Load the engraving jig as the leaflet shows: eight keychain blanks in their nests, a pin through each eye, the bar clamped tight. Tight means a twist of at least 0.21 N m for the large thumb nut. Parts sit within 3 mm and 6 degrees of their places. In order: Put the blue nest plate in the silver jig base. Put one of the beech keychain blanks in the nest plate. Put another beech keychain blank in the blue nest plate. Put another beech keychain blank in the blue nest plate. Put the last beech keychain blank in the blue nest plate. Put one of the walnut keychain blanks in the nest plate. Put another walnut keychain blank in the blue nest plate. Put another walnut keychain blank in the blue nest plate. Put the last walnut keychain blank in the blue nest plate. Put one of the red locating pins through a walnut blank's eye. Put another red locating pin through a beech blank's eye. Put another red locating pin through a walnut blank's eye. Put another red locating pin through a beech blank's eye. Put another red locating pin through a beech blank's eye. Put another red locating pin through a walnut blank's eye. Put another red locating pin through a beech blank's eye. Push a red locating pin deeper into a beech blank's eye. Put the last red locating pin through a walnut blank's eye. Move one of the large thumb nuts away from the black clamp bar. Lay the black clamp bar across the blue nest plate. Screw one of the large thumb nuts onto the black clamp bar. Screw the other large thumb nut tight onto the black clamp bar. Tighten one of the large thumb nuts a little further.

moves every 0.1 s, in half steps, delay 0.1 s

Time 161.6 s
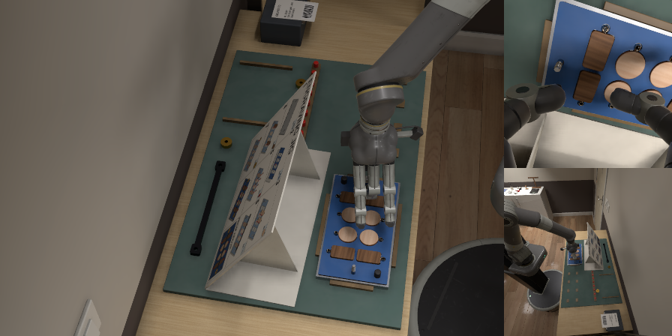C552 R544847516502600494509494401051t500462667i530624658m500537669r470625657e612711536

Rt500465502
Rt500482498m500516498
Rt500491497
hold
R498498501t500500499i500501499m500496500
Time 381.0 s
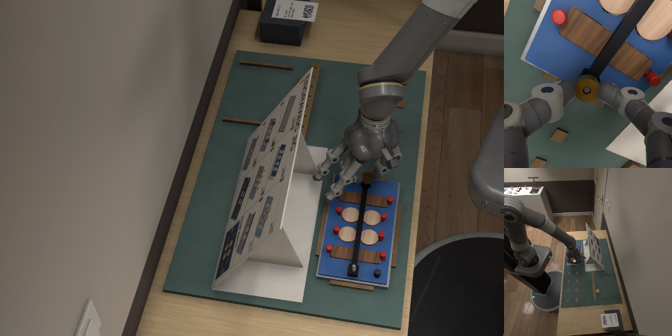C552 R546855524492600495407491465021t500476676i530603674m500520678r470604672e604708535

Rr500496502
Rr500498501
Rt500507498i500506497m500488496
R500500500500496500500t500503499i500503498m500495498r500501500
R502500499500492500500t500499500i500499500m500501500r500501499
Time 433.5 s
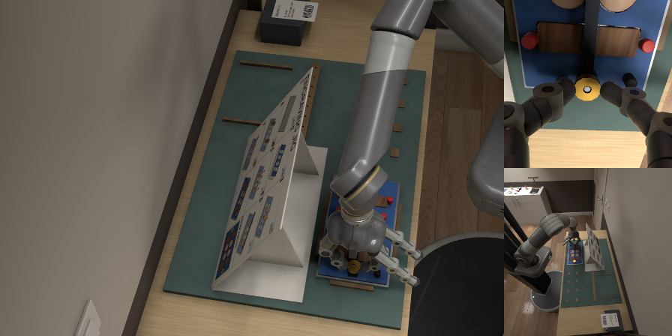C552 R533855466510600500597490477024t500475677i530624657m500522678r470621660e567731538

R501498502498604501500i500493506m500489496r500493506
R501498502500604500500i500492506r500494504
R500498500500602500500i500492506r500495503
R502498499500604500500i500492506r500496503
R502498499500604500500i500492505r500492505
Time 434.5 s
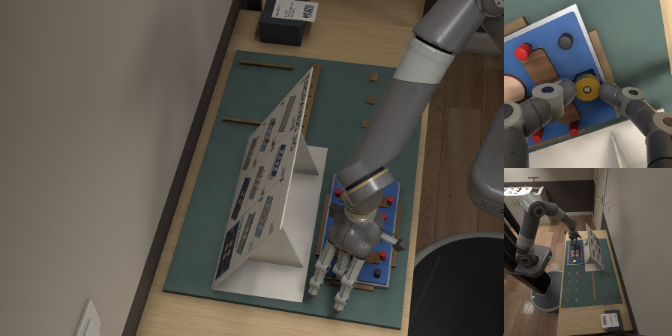C552 R534855467497600491445491417022t500476676i530604672m500521677r470605672e584717514

R502498499500566500500i500496502r500497501
R500498500500540500500
Ri500496502r500497501
Rr500496502
Rt500508498i500498501m500490497r500495502
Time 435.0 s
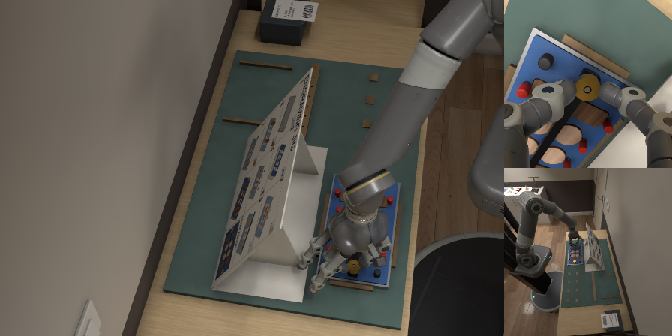C552 R535855467493600495406491466022t500476676i530597675m500521677r470600674e587716510

R501498497m500491497
R501498497501496502500t500504499m500496499r500500499
R501498497501492502500t500499500i500501500m500501500r500504498
R501500497500470500500t500498500m500502500
R499500498499438498500t500497500m500503500
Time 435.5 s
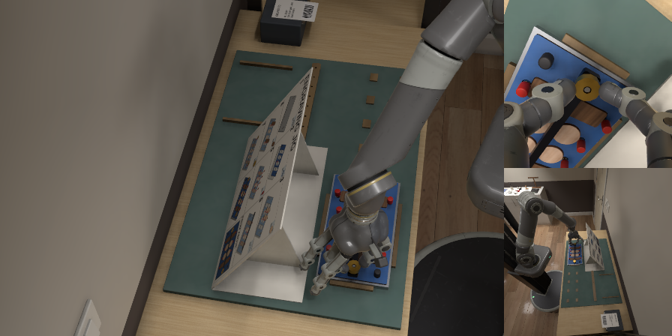C552 R535855466492600495408491463023t500475676i530596676m500522678r470597675e587715510

R498500501500416500500t500496500m500504500
R501500502500404500500t500496499i500510494m500504500r500509495
R503500501500398500500t500496499i500514492m500503500r500517490
R501500502500398500500t500498499i500516490m500502500r500519488
R501500502500398500500t500499500i500515490r500514490
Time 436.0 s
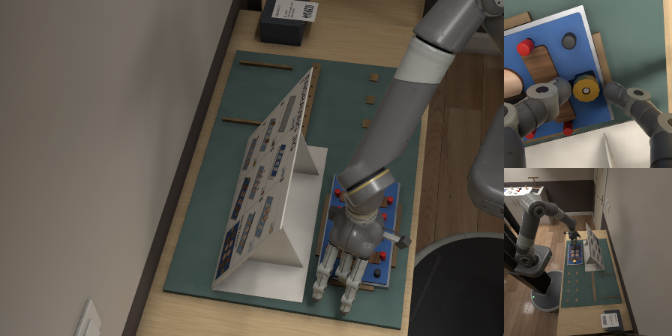C552 R535855467498600491462491408033t500470676i530605672m500526678r470608669e583717516

R500500500500398500500i500512491m500501500r500508493
R500500500500398500500i500510492r500505495
R500500500500398500500
R500500500502398499500t500501500i500503497
R498498501502398499500i500502498
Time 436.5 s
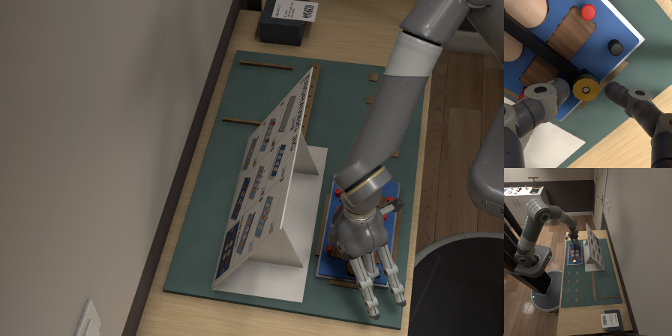C552 R534855467506600493549491413035t500469676i530622659m500528678r470623658e578720525

R498500501500398500500r500501499
R500500500500398500500i500504497
R500500500500398500500
R500500500500398500500i500502498
R501502502500402500500
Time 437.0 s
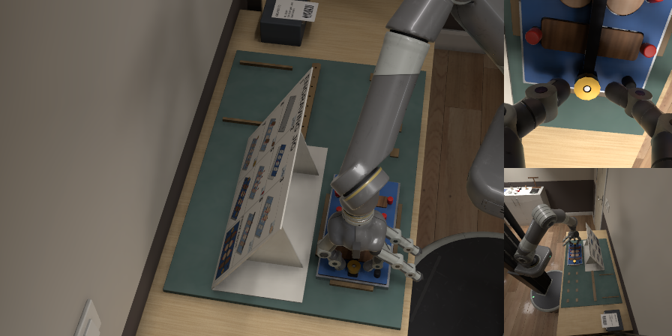C552 R533855465509600502599491505035t500470676i530624657m500528678r470624657e572725532

R502502499500420500500
R500500500502442499500
R500502500502468496500
R500506500505492492500
R499506498
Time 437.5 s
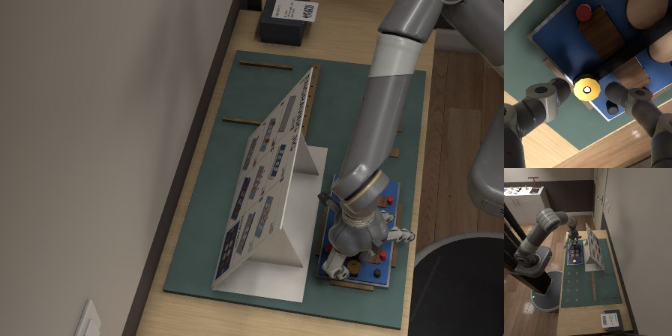C552 R533855465507599508575489566035t500470676i530625656m500528678r470625656e568729535

hold
hold
R500498500500500500500
hold
Rt500504500m500496500
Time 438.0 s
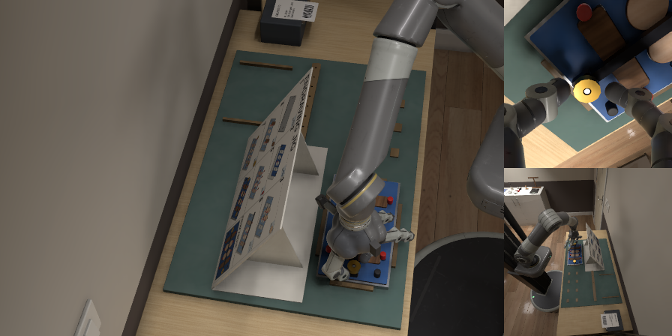C552 R533856465509599510575486565035t500470676i530625657m500528678r470625656e566731534

R501500502500502500500
R501500502500504500500t500504500m500495500
R500500500500508500500t500504500m500495500
R500500500500512500500t500504500m500495500
R500500500500516500500t500499500m500495500
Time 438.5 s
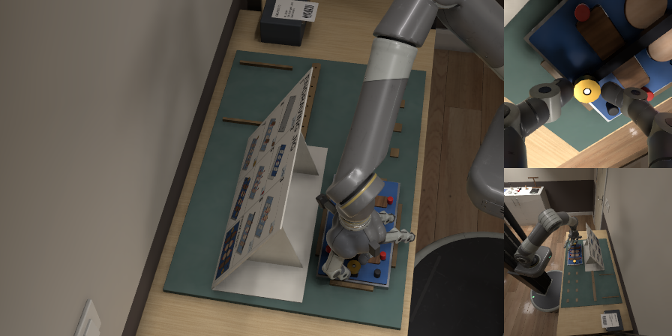C552 R533856465510599510577486563025t500474676i530625657m500523678r470625656e566731534

R500500500500522500500t500503499i500499501m500494498r500499501
R498500501500530500500t500511496i500494505m500483493r500497503
R498500501500534500500t500519492i500493506m500473487r500494505
R500498500500534500500t500520492i500493506m500471486r500492506
R500498500500534500500t500520493i500492506m500470486r500492506
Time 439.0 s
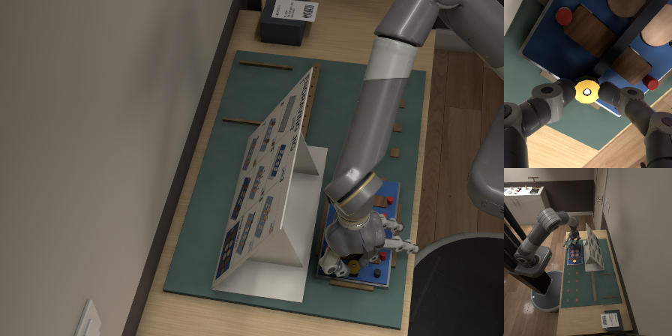C552 R533856465512599507590486542020t500476675i530621660m500520677r470622659e567730533

R500498500500536500500i500492506r500492506
R500498500500536500500i500492506r500492505
R500498500500536500500i500492505r500492505
R500498500500534500500i500492505r500492505
R500498500500534500500i500494504r500493504
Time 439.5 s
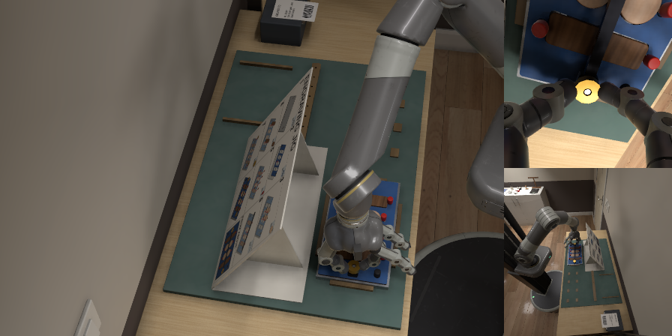C552 R533856465514599503599486509019t500477675i530609669m500520677r470609668e569728532

R500498500500536500500i500493504r500493504
R500498500500536500500i500496502r500493504
R502498499500534500500
R502498499500534500500i500498501r500494503
R500498500500536500500
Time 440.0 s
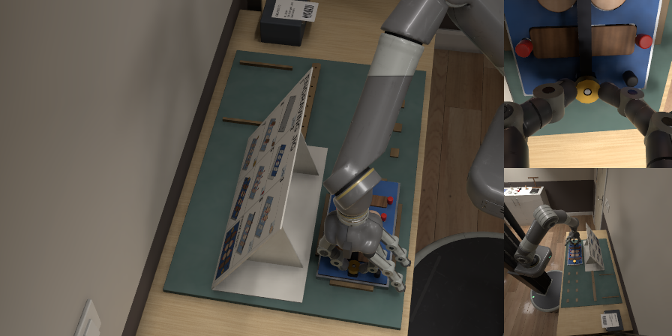C552 R533856466514599498596486475019t500477675i530600674m500520677r470599674e571726531

R502498499500536500500
R502500499500534500500
R500500500500534500500
R500498500500536500500
R500500500500536500500
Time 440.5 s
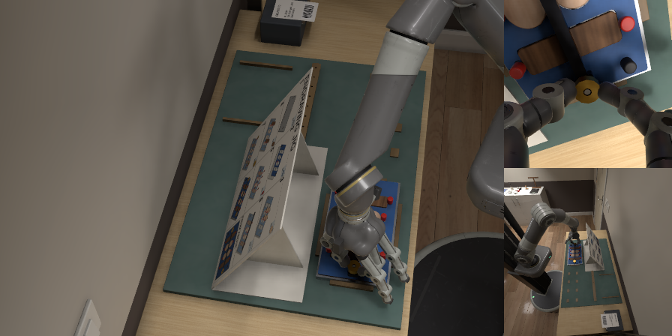C552 R533856466512599494582487444019t500477675i530599675m500520677r470595676e573724529

R500500500500534500500
R500498500500534500500
R501498502500536500500
R501500502500536500500t500518492i500499500m500473487
R501500502498532501500
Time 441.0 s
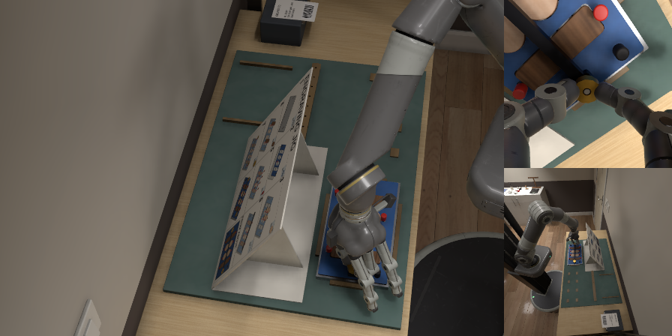C552 R533856467509599490557487419014t500479675i530599675m500516676r470595676e576722526

R501500502498520501500
Rt500518493i500497501m500472487
hold
R500500500
R500500500502498499500t500514494m500478490
